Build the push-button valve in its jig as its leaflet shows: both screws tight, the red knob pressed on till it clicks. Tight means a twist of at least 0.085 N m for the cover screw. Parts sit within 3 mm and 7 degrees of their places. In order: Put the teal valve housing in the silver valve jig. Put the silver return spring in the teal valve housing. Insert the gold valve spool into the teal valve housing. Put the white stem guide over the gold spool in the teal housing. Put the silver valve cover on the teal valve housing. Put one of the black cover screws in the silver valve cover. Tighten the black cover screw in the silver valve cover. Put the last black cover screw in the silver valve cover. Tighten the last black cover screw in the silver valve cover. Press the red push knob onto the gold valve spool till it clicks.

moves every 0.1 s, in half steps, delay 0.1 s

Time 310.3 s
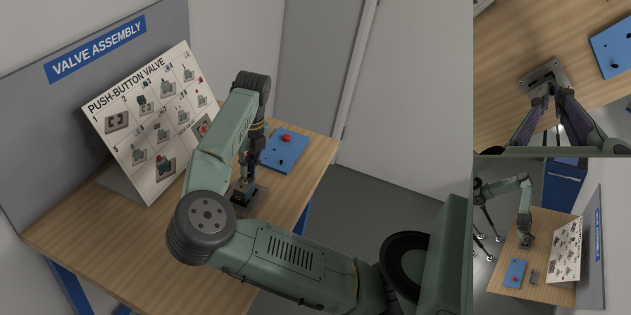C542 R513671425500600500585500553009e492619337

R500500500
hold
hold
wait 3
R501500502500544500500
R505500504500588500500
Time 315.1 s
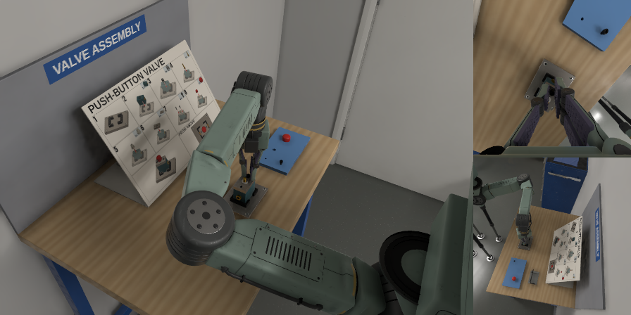C542 R514671425500600500600500491009e491622338

R504500499500574500500
hold
R500500500500504500500
hold
hold
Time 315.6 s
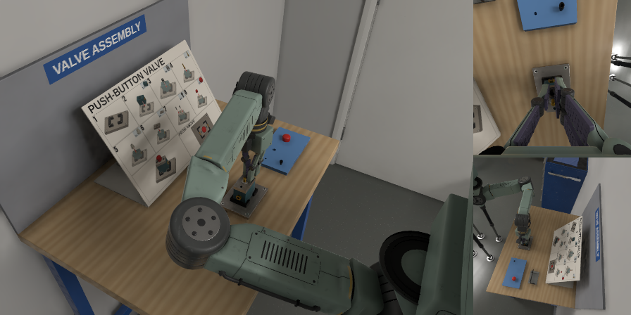C542 R515671425500600500581500442009e490626339

R498498501500452500514e501496498
R495498503500404500504
R493500502500382500500
R494502500500380500500
R492500498500380500500
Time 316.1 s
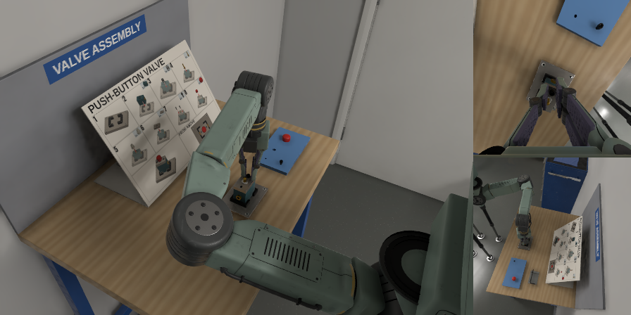C542 R514671425500600500600500504013e491622339

R494500498500396500487
R498498499502476501500
R504500501500564500500
R506500502500612500500
R508500500500622500500
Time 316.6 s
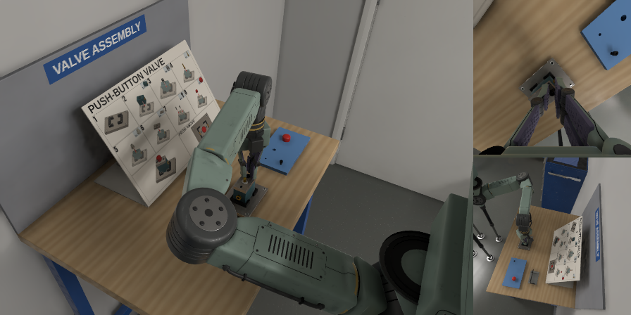C542 R514671425500600500597500525009e492619337

R506500500501622498500
R505500497500606500514
R500498500500526500504
R496498501500436500500
R493500502501388498500
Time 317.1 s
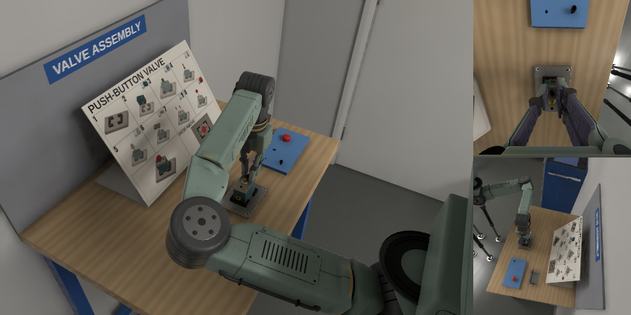C542 R515671425499600500592501461013e491625339

R494502500500378500500e508472494
R494500498500378500500
R497500497500394500487
R498498499500476500500
R504500501500564500500
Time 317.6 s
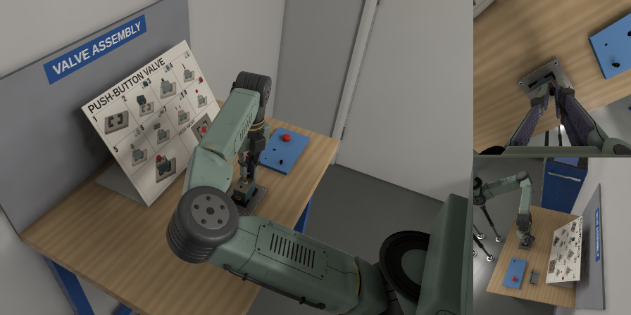C542 R513671425500600500584500554010e493617337

R506500502500610500500
R508500502500622500500
R506500500500620500500
R504500499501606498514
R500500500501524498504
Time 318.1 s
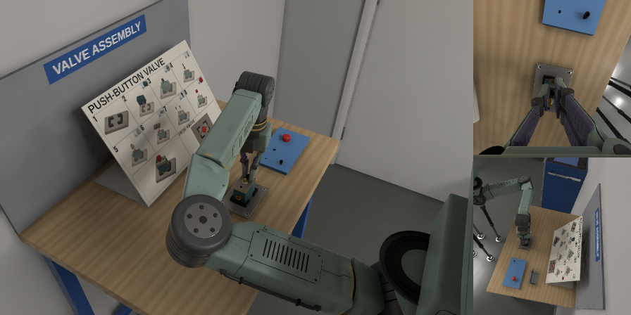C542 R515671425499600500592501462009e491624339

R496498501500438500500
R494498500500390500500e507474496
R494500500500378500500
R494502500500376500500
R494500498500394500487
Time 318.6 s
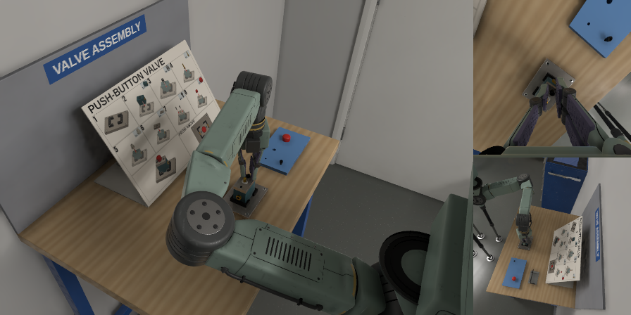C542 R514671425500600500597500524013e492621338

R500498500500476500500
R504500501500564500500
R506500502500610500500
R506498500500620500500
R507498498500622500500
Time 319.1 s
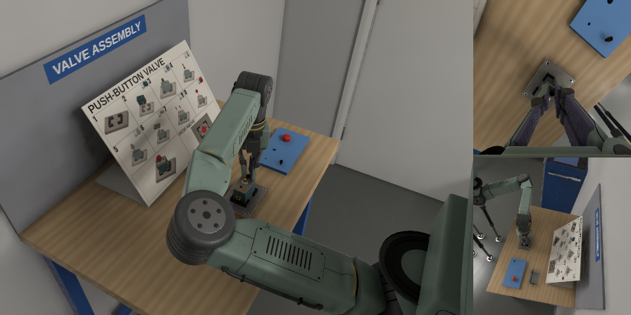C542 R514671425500600500600500502009e492620338

R505498497500604500515
R500498500500526500504
R496500501500436500500
R494500500500388500500e506476495
R494500500501378498500
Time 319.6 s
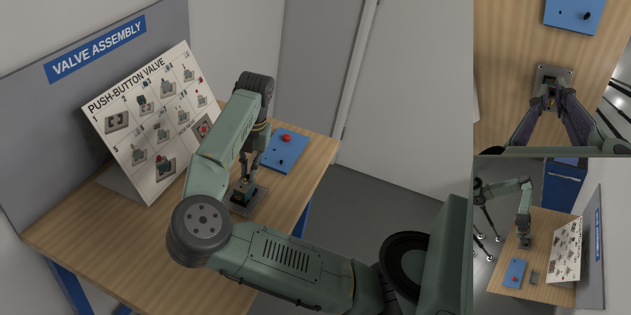C542 R514671425499600500598501481013e491624338

R494500500501378498500
R494500498500394500487
R500500500500476500500
R504500501500564500500
R506500502500610500500
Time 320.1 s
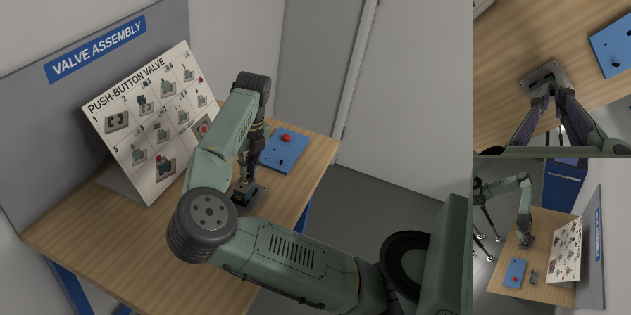C542 R513671425500600500590500544009e493618337

R506500500500620500500
R507500498500622500500
R507500498500612500500
R502500499500572500500
R500500500500528500500
